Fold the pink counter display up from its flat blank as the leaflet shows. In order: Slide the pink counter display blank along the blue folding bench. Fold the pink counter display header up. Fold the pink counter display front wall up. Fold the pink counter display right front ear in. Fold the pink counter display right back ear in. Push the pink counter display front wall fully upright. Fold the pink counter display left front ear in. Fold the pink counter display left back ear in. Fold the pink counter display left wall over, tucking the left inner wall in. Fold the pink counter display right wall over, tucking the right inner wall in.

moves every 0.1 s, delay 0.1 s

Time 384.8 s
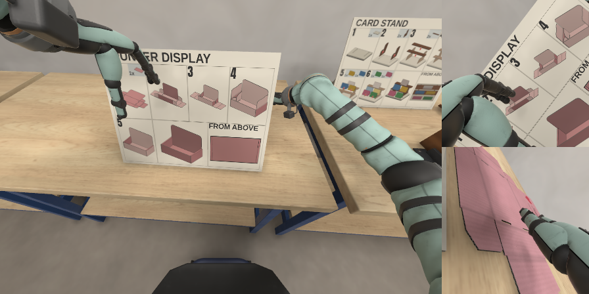C551 R542595369486598517434478572021t546587563i522619582m506622593e603573284 L459541310503600504469505405081t513510603i518411604m503410605e380521266 E500537

R548486484499499500500m498505494 L482516489501519499500
R542483478499498500500 L482516489502519499500
R534479469499498499500 L482516488502518499500
R522477461499498499500 L482516488501518500500
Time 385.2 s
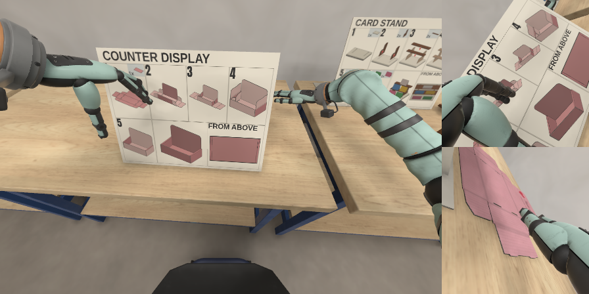C551 R561589361486598516432479570024t546587563i522620581m504628586e615567272 L451549305506600507444509418081t513510603i518411604m503410605e370527250 E500537

R510476456498497499500 L482515488502519500500
R503475454497497499500 L486511491502514499500
R500475454497498499500 L493505496501507499500
R499476454498498499500 L498501499500502500500
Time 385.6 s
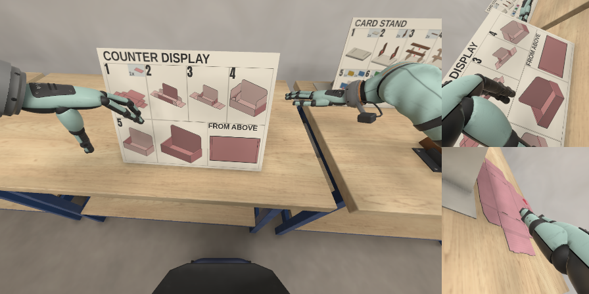C551 R565580345487598514430481568024t546587563i522620581m503628585e623560263 L445554302508599508427511432081t513510603i518411604m503410605e368525238 E500537

R499476453498497499500
R498475453497497499500
R497475452497497499500
R493476452497497499500
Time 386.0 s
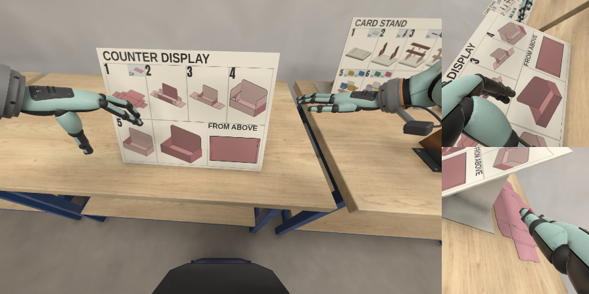C551 R564568323489599512427484566024t546587563i522620581m503628585e629540243 L445555302508599507426511434081t513510603i518411604m503410605e368525237 E500537

R488478452497496498500
R484481453497496498500
R482482454496496498500
R485486464496496498500
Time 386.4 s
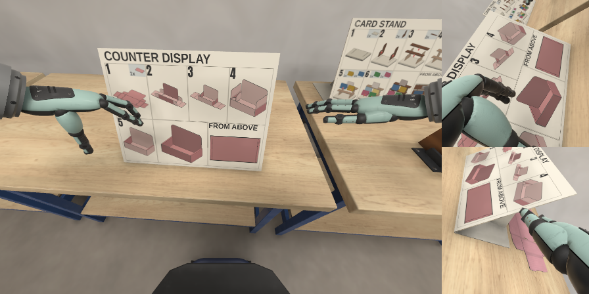C551 R560560306491599509424487564024t546587563i522620581m503629585e631540237 L445555302508599507426511434081t513510603i518411604m503410605e368525238 E500537

R492493482
hold
hold
R500499498500500500500
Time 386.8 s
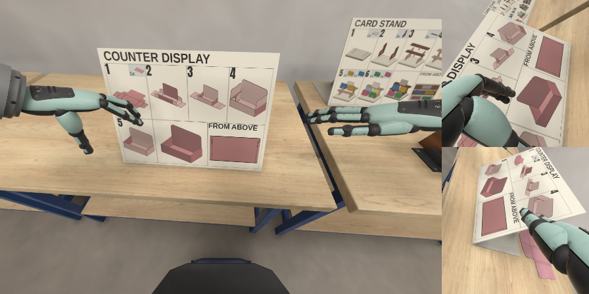C551 R556557297493600506422491561024t546587563i522620581m503629585e631540236 L445555302508599507426511433081t513510603i518411604m503410605e368525238 E500537

hold
hold
hold
hold
L499497498
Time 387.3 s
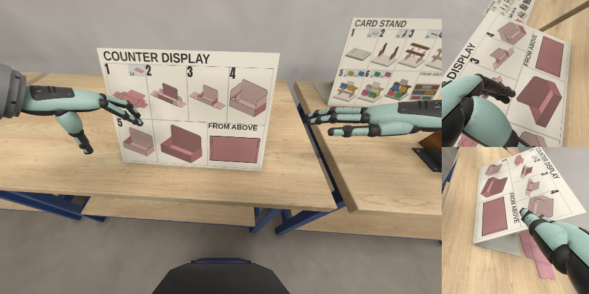C551 R556557296493600506422491561024t546587563i522620581m503629585e631540236 L445555302508599507426511433081t513510603i518411604m503410605e368525238 E500537

hold
hold
hold
Lt504498501i500498499
Lt528480501i501489495m500493499
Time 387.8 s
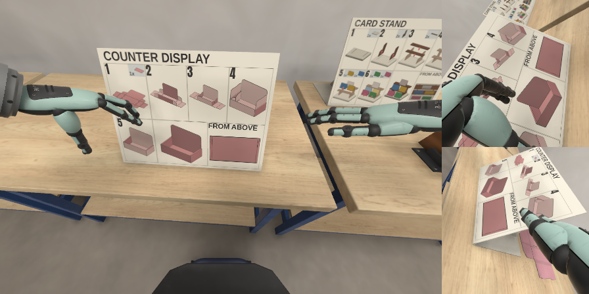C551 R556557296493600506422491561024t546587563i522620581m503629585e631540236 L445555302508599507426511433081t513510603i518411604m503410605e368525237 E500537

Lt548454491i503481490m500483496
Lt546432474i504472480m500468486
Lt515424461m500469483
Lt489441466m500483490
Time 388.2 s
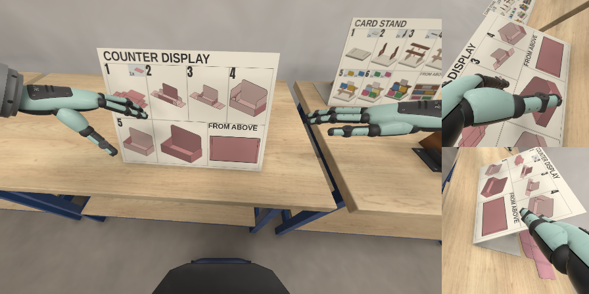C551 R556557296493600506422491561024t546587563i522620581m503629585e631540236 L445555302508599507426511433051t567448584i521387590m503381594e368525237 E500537

Lm500492493
Lt490487491i501496495m500496495
Lt494495497
Lt496498499 B500503500
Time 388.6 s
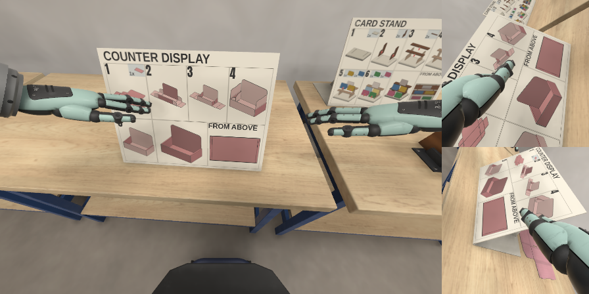C551 R556557296493600506422491561024t546587563i522620581m503629585e631540236 L445555302508599507426511433024t550415563i522383586m503372586e368525237 E500537

Lt496498500 B500510499
B500521498
B501532496
R494497499 B501542495
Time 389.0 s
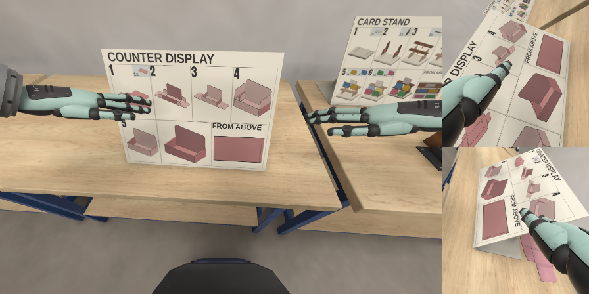C551 R556557296492600506422490561024t546587563i522620581m503629585e630540236 L444554302508599507426511433023t547413563i522383586m503371585e367525237 E500537

B501550495
Lt501500500 B501557494
B501562493
B501565493
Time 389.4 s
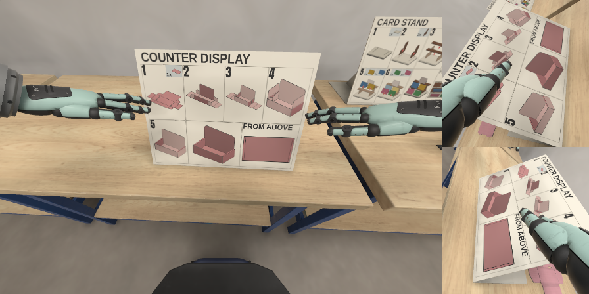C551 R556557296493600506422491561024t546587563i522620581m503629585e630540236 L445554302508599507426511433024t548413563i522383586m503371585e367525237 E500537

Lt498499500 B502566494
Lt497499500 B502565494
B501562493
Lt499500500 B501557494
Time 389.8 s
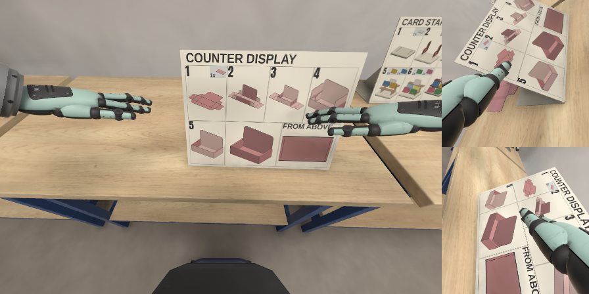C551 R557557296493600506422491561024t546587563i522620581m503629585e631540236 L445555302508599507426511433023t545412563i522383586m503371585e368525237 E500537

Lt501500500 B501550495
Li500497497 B501542496
B501533496
Li500497497 B500522497
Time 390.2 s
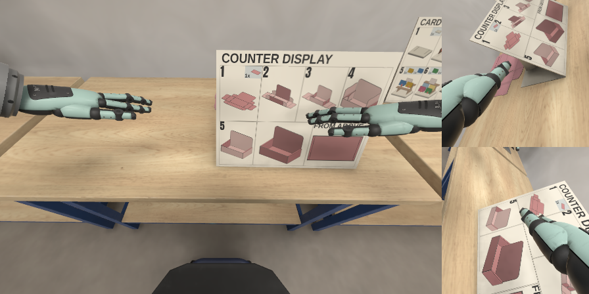C551 R557557296493600506422491561024t546587563i522620581m503629585e634540236 L445555302509599507426511433024t546413563i522382585m503371585e371525237 E500537

Li500498497 B500510499
Li501498497
hold
Li500498498
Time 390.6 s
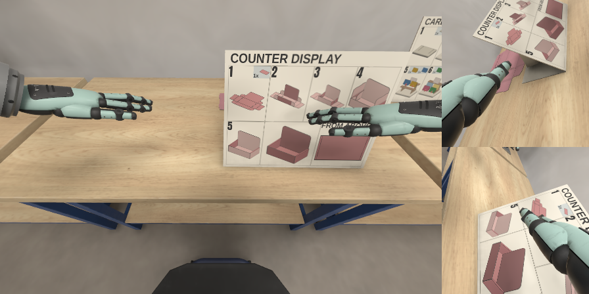C551 R557557296493600506422491561024t546587563i522620581m503629585e631541236 L445554302508599507426511434024t546413563i522381583m503371585e367525238 E500537

Li500497497
Li500498498
Li500498497
hold
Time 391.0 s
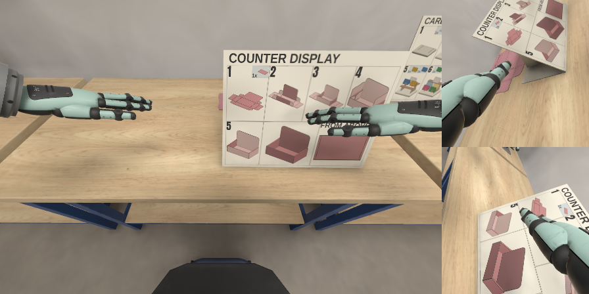C551 R556557296493600506422491561024t546587563i522620581m503629585e631540236 L445555302508599507426511433025t546413563i522379581m503371585e368525237 E500537

Li500499499
Li500501501
hold
L503506512
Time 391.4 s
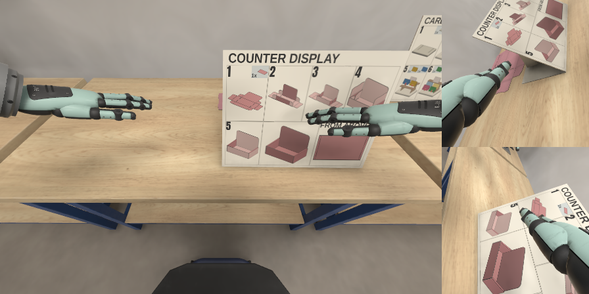C551 R556557296493600506422491561024t546587563i522620581m503629585e631540236 L445555302508599507426511433025t546413563i522379581m503371585e368525237 E500537

L509515531501498499500
L512520542502497498500
L513521544502498498500
L513521543502498499500
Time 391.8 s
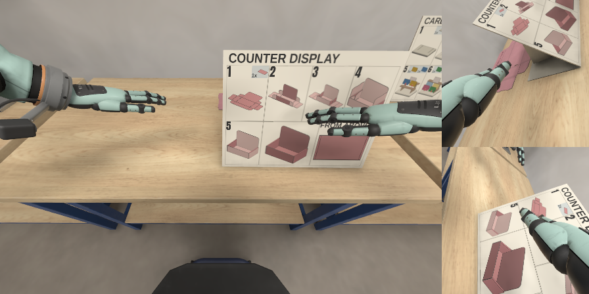C551 R556557296493600506422491561024t546587563i522620581m503629585e631540236 L449563318510599508428513432025t546413563i522379581m503371585e370535255 E500537

L513521542503497499500
L513521542
L513522543503498498500
L513522544503497498500
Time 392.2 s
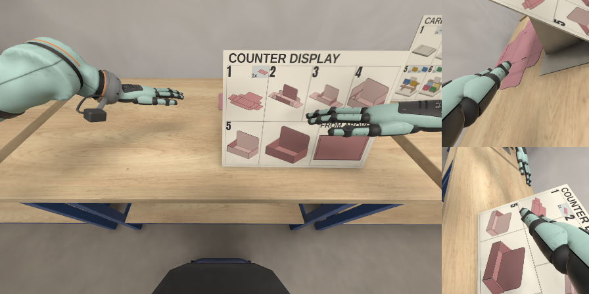C551 R556557296493600506422491561024t546587563i522620581m503629585e631540236 L455573337512599511430516430025t546413563i522379581m503371585e377546271 E500537

L512521544503497499500
L514521543503498499500
L516521541503498498500
L520521539503497498500
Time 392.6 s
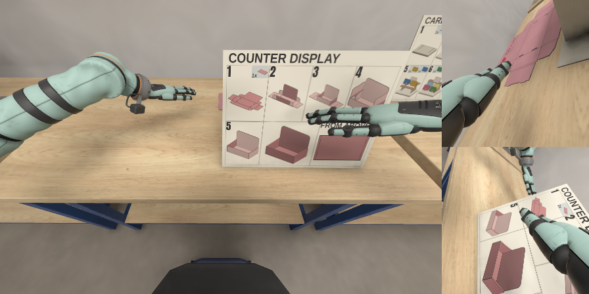C551 R556557296493600506422491561024t546587563i522620581m503629585e631540236 L461583356513598513433519428025t546413563i522379581m503371585e387555283 E500537

L525521537
L531520532503498499500
L537518527
L541516522503499499500
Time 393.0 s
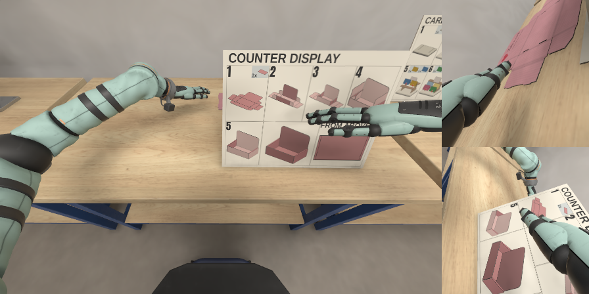C551 R556557296493600506422491561024t546587563i522620581m503629585e631540236 L474592371515598515435521427025t546413563i522379581m503371585e403562294 E500537

L544515518e543508517
L545515515503500499500e545506514
L545514514
L532509509502500499500
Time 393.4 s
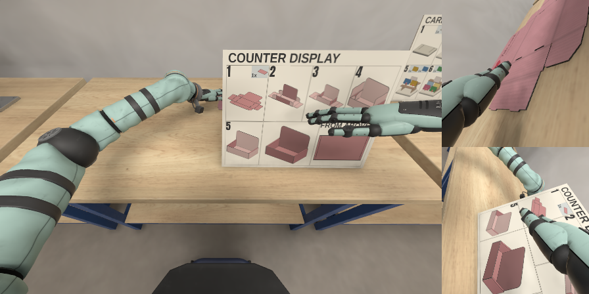C551 R556557296493600506422491561024t546587563i522620581m503629585e630540236 L493600379516597517435523427025t546413563i522379581m503371585e422565300 E500537

L513503503
hold
L499498498
hold
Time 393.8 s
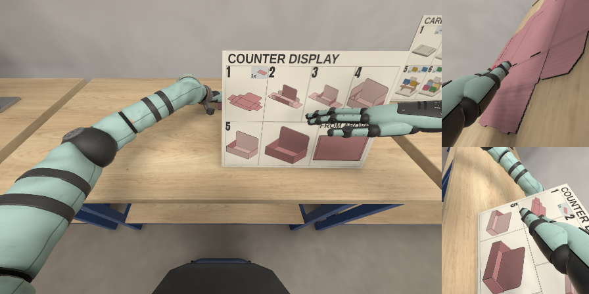C551 R556557296493600506422491561024t546587563i522620581m503629585e630540236 L497601380516597518435524428025t546413563i522379581m503371585e426566301 E500537

hold
L502506500499499500500
L503516501498499502500
L503520501498500502500
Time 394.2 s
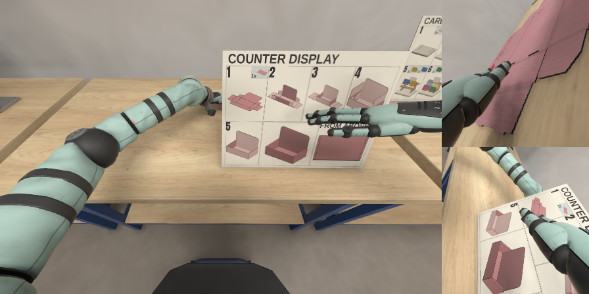C551 R556557296493600506422491561024t546587563i522620581m503629585e630540236 L498605381515597517436522427025t546413563i522379581m503371585e428567301 E500537

L501518500
L499511499m500501501
Lm500501502
Li500503503
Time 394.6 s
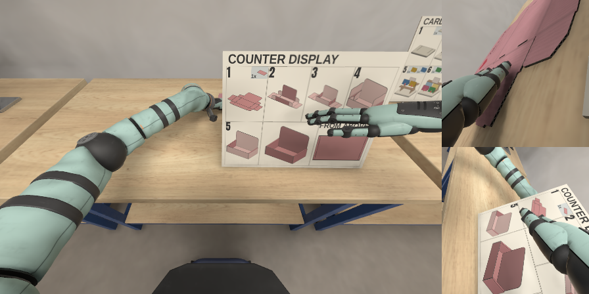C551 R556557296493600506422491561024t546587563i522620581m503629585e631540236 L498609382515597517436523427028t546413563i522377578m503368581e430570301 E500537

Li500503504
Lm501504506
Li500503504m501506507 B500504500
Li500504505m500507509 B500512500
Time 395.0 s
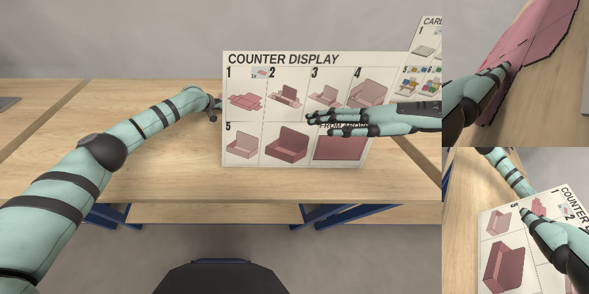C551 R556557297493600506422491561024t546587563i522620581m503629585e630540236 L498609382516597518436524427028t546413563i523377578m504367580e430570301 E500537

Li500505506m500508509 B500522500
Li499505506m499508510 B500532500
Li498505506m499509510 B500541500
Li498506506m498509510 B500549500
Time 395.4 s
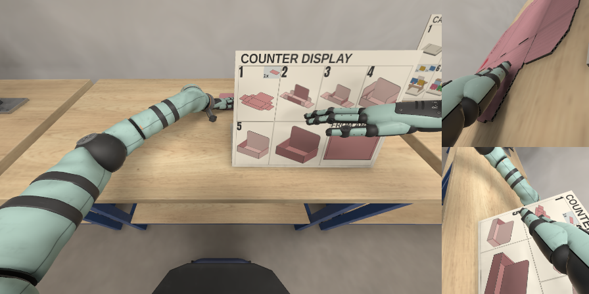C551 R555557296493600506422491561024t546587563i522620581m503629585e629539236 L498609382516597518435524427027t546413563i523378579m505368582e428570301 E500537

Li498506507m498510510 B500556500
Li498506507 B500561499
Lm498510510 B500564499
Lm497509509 B500567500
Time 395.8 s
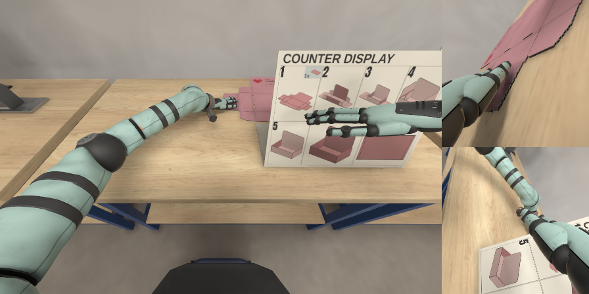C551 R556557297493600506422491561024t546587563i522620581m503629585e630540236 L498609382516597518435524428026t546413563i523379581m505370583e429570301 E500537

Lm497509510 B499567500
Li499505505 B499565500
B500562500
Lm498510511 B500557500
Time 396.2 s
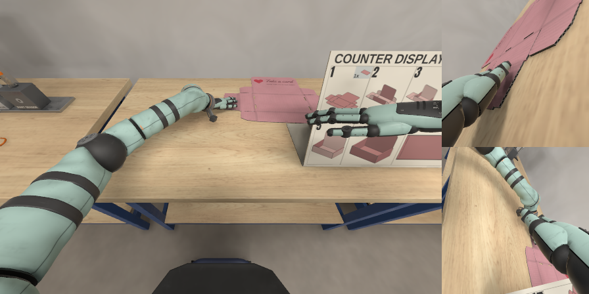C551 R556557297493600506422491561024t546587563i522620581m503629585e634540236 L499609382516597518435524428026t546413563i522379581m504370584e434570301 E500537

Li499506506m498511511 B500551500
B500543500
Lm497511512 B500534500
Lm497512512 B500524500
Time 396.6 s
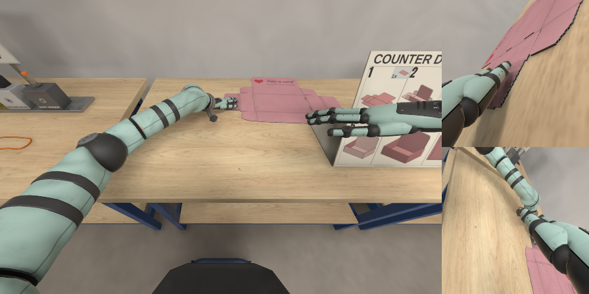C551 R557557297493600506422491561024t546587563i522620581m503629585e633540236 L499609382517597518435525428025t546413563i522380581m505370584e433570301 E500537

B500514500
Lm496512512
hold
Lm496512511
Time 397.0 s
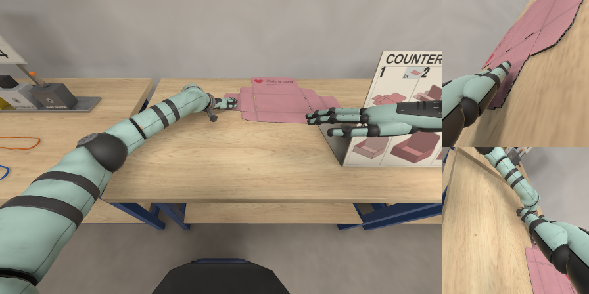C551 R556557297493600506422491561024t546587563i522620581m503629585e630540236 L499609382516597519435525428025t546413563i522380582m504370585e430570301 E500537

hold
hold
Li501505505
hold
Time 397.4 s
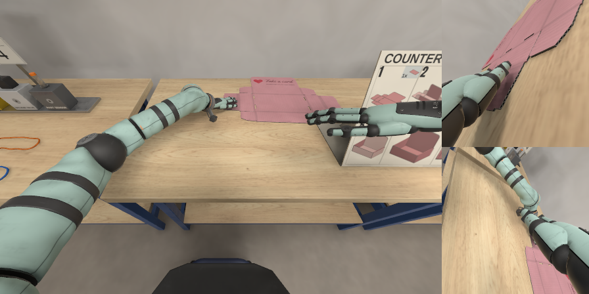C551 R556557297493600506422491561024t546587563i522620581m503629585e630540237 L499609382517597519435525428024t546413563i521381582m503371585e430570301 E500537

hold
L499499500500500500500i501504505
Re500507506 Lm498512511
Re501516511 Li502502502
Re501518512 Li502501500m499509508
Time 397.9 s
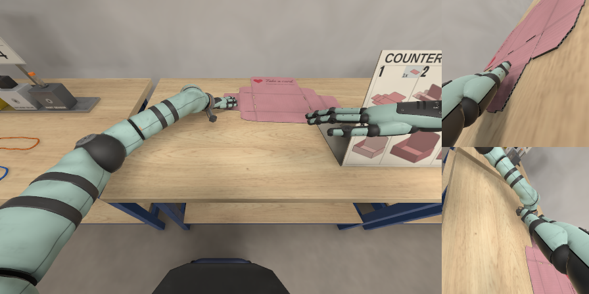C551 R556557296493600506422491561024t546587563i522620581m503629585e631544238 L499608382518596520436527429022t546413563i522383585m503374588e429570300 E500537

R496502502500502500500e499511513 L493502498i502500500
R485511512500509500500e496487511 L475502498i501501501m499508507
R476519520500515500500e494477516 L458502499i501500500
R473522523501518500500e491496534 L451503499i500501501m498507507
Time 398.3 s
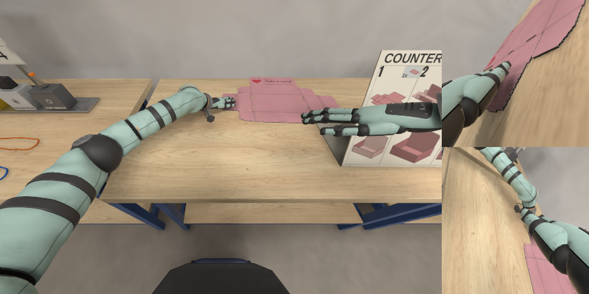C551 R552561300494600506427491568024t546587563i522620581m503628585e628541244 L492608382517596520435527429022t546413563i523382585m504374588e421571299 E500537

R472522525501518501500e487518549 L451503500i499500500m498507506
R472522526501517501500e482524554 L453503500i499499499m498506506
R472522525502518501500e476524553 L453503500m499505505
R472522526502518501500 L452502499i500499499
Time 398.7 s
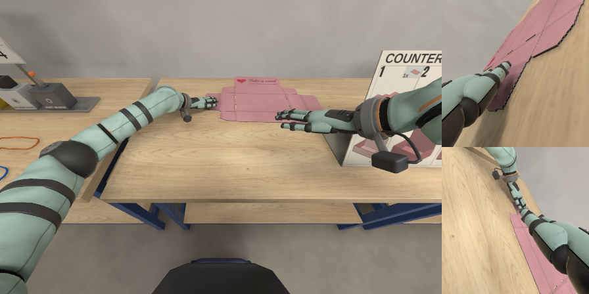C551 R541571311495600507448491585024t546587563i522620581m503628585e621549266 L473608382518596520435527429023t546413563i523381583m503373587e409571294 E500537

R473522530502517500500 L451503499i500499499m499505506
R477521536501515500500 L451503499i500499499
R482520541501512500500 L452502499m498506506
R490517545501507500500 L453502499i499500499m498509509
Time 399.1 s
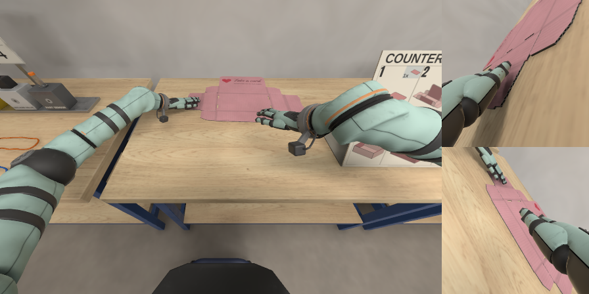C551 R531581326497600509470490595024t546587563i522620581m503628585e608557282 L453609382518596520435527428025t546413563i523379581m504370585e400572289 E500537

R497514548502504500500 L453502499i499500500
R501512549 L453502499m498507507
R502511549 L458502499
R502511550 L476502499
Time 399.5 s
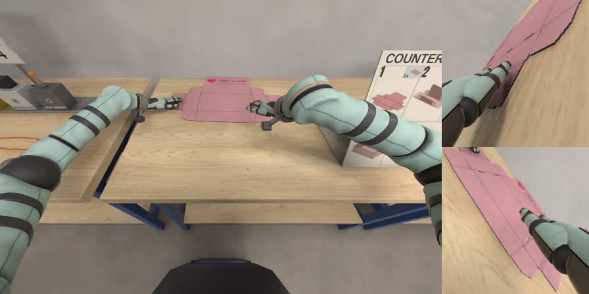C551 R529587344498599510475490596024t546587563i522620581m503628585e602563287 L435609382518596520435527429025t546413563i522379581m504371585e396573286 E500537

R503511550 L491502499
R504511549 Li501500500m498508507
R503514547 Lm498508508
R502522540
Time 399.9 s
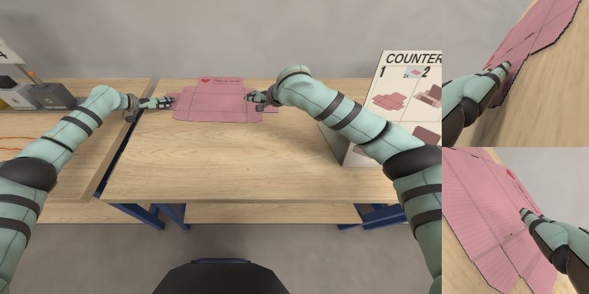C551 R530592366498600510475490596024t546587563i522620581m503628585e593566292 L430609382518596520435527429026t546413563i522379580m504370584e395573286 E500537

R502528529 Lm498508508
R502525514
R502520503
R502517499 Li500501501m497509509
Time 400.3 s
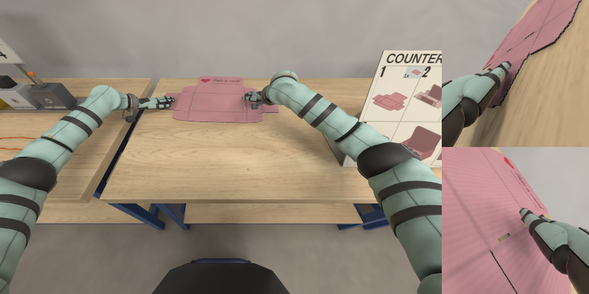C551 R530603379498599510475490596024t546587563i522620581m503628585e585572295 L430609382518596520435527429026t546413563i523378580m504370584e395573285 E500537

R501513499
R500508499m500501500 Lm497509509
Ri500500501 Li500502501m498509510
R500503500498500500500i500500501m500498503 Lm498510510
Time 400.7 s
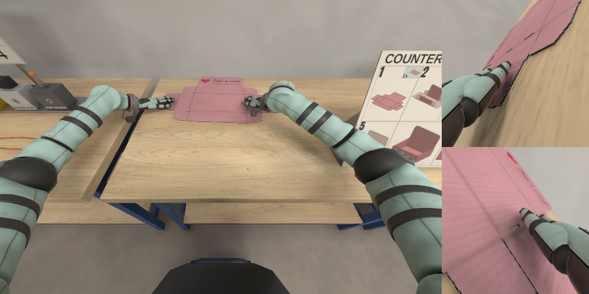C551 R530607379497599512475487596027t546587563i522622580m503632581e585574295 L429609382517596520435526428025t546413563i523379581m503371585e395573286 E500537

Ri500499502m500494507
R500502500i500497504 Li499500500
Rm500493508 Li499499500 B498500500
Ri500496504m501494507 Li499500501 B488500500
